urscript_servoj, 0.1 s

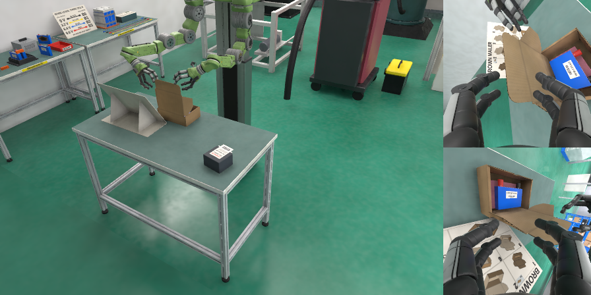R joints 15 30 49 17 96 -133 -54, 626 -159 237, 0 73 -68, -12 67 73, 60, tips 19 -38 147, 18 38 147, -18 38 147, -18 -38 147. L joints 8 -11 76 46 82 -99 -2, 624 77 289, 44 -72 -54, -65 16 -75, 60, tips 19 38 146, 18 -37 147, -18 -38 147, -18 38 147. Torso joints 770. Base. Camera 2087 1402 1182, -67 -47 -58, -56 83 -3
servoj([0.2619, 0.5180, 0.8611, 0.2962, 1.6795, -2.3205, -0.9358]) # right
rq_move(134) # right
set_thumb([0.019, -0.038, 0.147]) # right
set_index([0.018, 0.038, 0.147]) # right
set_middle([-0.018, 0.038, 0.147]) # right
set_ring([-0.018, -0.038, 0.147]) # right
servoj([0.1401, -0.1916, 1.3201, 0.8009, 1.4278, -1.7317, -0.0303]) # left
rq_move(134) # left
set_thumb([0.019, 0.038, 0.146]) # left
set_index([0.018, -0.037, 0.147]) # left
set_middle([-0.018, -0.038, 0.147]) # left
set_ring([-0.018, 0.038, 0.147]) # left
set_torso([0.770])
set_base([0.000, 0.000, 0.0000])

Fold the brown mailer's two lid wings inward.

servoj([0.2614, 0.5231, 0.8540, 0.2963, 1.6766, -2.3171, -0.9386]) # right
rq_move(133) # right
set_middle([-0.018, 0.037, 0.146]) # right
servoj([0.0743, -0.2089, 1.2986, 0.8172, 1.2996, -1.5695, 0.0497]) # left
set_thumb([0.019, 0.038, 0.147]) # left
set_index([0.018, -0.038, 0.147]) # left
set_base([0.000, 0.000, 0.0002])
